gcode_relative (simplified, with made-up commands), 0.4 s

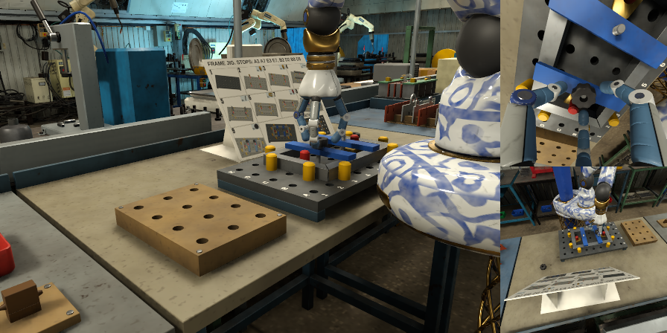R 293 -216 100, 0 0 -100, -64 77 0, 57, tips 0 -37 146, 31 18 146, -31 18 147. Base. Camera 432 638 298, 2 -96 -29, -100 -1 -2

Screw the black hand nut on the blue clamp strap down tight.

G91 G1 X0.4 Y0.5 Z0.4 A0.4 B0.0 C22.8 S57.1
